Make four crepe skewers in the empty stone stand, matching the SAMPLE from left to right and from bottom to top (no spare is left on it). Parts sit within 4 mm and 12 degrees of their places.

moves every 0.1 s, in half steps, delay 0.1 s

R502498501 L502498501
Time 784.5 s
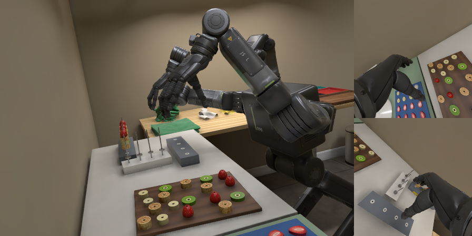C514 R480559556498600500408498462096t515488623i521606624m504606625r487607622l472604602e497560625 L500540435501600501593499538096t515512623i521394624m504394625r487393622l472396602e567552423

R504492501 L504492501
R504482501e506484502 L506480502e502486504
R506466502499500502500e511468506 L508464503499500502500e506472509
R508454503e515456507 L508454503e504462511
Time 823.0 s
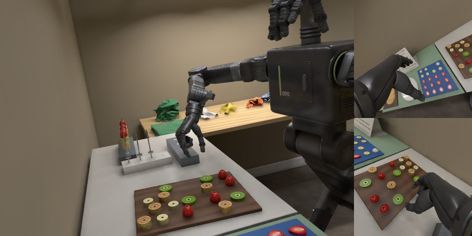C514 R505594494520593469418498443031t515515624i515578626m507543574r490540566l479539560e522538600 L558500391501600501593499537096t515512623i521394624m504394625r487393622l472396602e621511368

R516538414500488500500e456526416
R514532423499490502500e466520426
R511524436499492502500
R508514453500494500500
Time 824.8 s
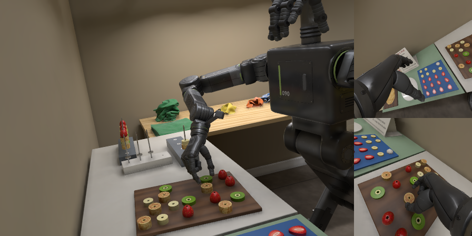C514 R510607468523593472425498433031t515515624i515578626m507543574r490540566l479539560e510547575 L558501390501600501593499537096t515512623i521394624m504394625r487393622l472396602e621511367

R500536503
R500528503
R500520503t500503500i500497500
R502510501t500509500i500491500
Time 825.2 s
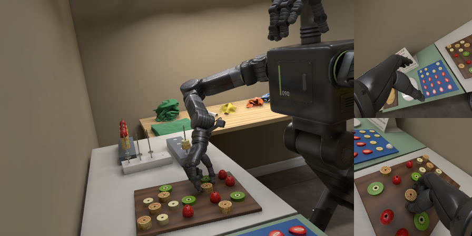C514 R510614468523593472425498433031t515515624i515578626m507543574r490540566l479539560e511551574 L557501390501600501593499537096t515512623i521394624m504394625r487393622l472396602e621511367

R502504501t500512500i500488500
Rt500510500i500494500
Rt500499500
Rt500503499i501493498r500500499l500500499
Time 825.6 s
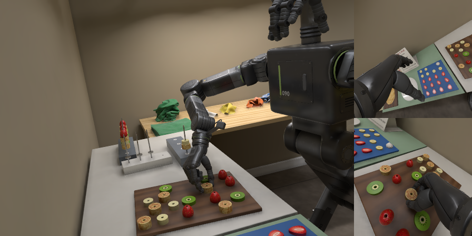C514 R510615468523593472425498433019t515523625i515571626m507543574r490540566l479539560e511552574 L558501390501600501593499537096t515512623i521394624m504394625r487393622l472396602e621511367

Rt501507498i502488497m500500497r500500497l501500497
Rt501511498i502488497
Ri501490498m500500497r500500497l501501497
R500494503t501512498i501489498m500500497r500500497l501500497
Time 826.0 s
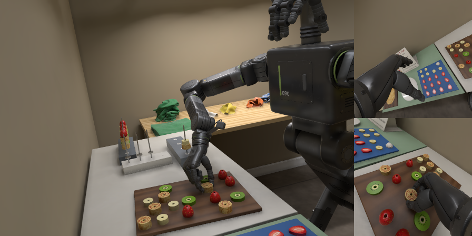C514 R510615468523593472425498434019t515522624i516568625m507543571r490540563l479539557e511552574 L557501390501600501593499537096t515512623i521394624m504394625r487393622l472396602e621511367

R500476507m500500497r500500497l500500498
R498452516500502500500m500500497r500500497l500500498
R494434541500506500500
R490424566498508499500m500500497r500501498l500501498
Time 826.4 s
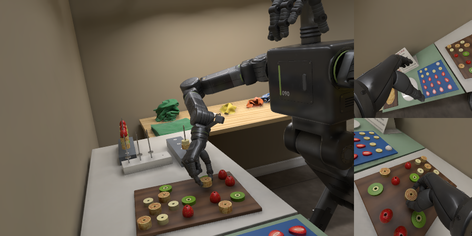C514 R509608470523593471425498434019t515522624i515568626m507543567r490540559l479539554e511550576 L557501390501600501593499537096t515512623i521394624m504394625r487393622l472396602e621511367

R487424583498510499500
R486428587500512500500
R485434592500512500500m500501498r499501498l500501499
R484440593500512500500
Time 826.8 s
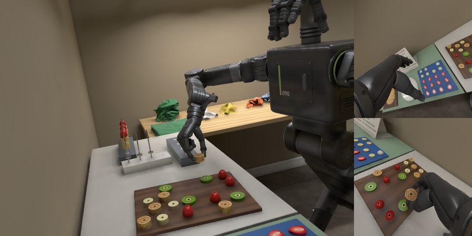C514 R506593487520593469419498441019t515522624i515568626m507543565r490541558l479540552e517540592 L558500391501600501593499537096t515512623i521394624m504394625r487393622l472396602e621511367

R484446596500512500500
R483448598501512498500m500501499r500502499l500501499
R482452599501512498500
R483456601500514500500
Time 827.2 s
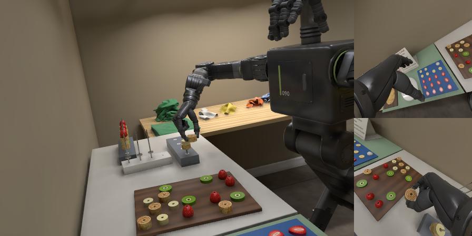C514 R503583505518593467415498448019t515522624i515568626m507545563r490542556l478542551e532534610 L558500391501600501593499537096t515512623i521394624m504394625r487393622l472396602e621511367

R483464601500514500500
R481470601500514500500
R482480592501512498500
R486488577501510498500
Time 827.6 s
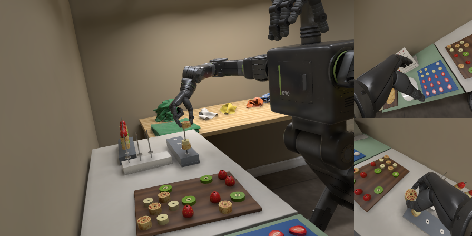C514 R499575527514593465410497457019t515522624i515568626m507545563r490543556l478542551e550532623 L558500391501600501593499537096t515512623i521394624m504394625r487393622l472396602e621511367

R490496553501508498500
R492500537e526506512
R495500519500502500500e512506507
Re503504502
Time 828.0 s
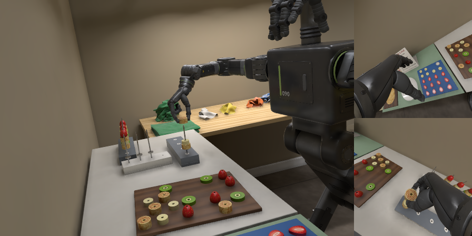C514 R497573541512593465407498463019t515522624i515568626m507545563r490543556l478542551e560532627 L558501391501600501593499537096t515512623i521394624m504394625r487393622l472396602e621511368

hold
R500500497
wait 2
R500500497
R498500496
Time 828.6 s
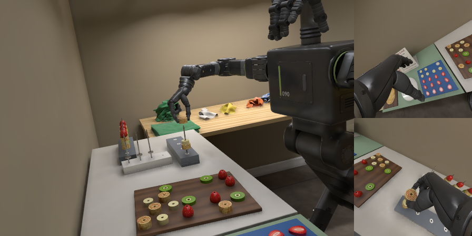C514 R497573541512593465407498463019t515522624i515568626m507545563r490543556l478542551e561533628 L558500391501600501593499537096t515512623i521394624m504394625r487393622l472396602e621511368

hold
hold
hold
R501500498
R500504497
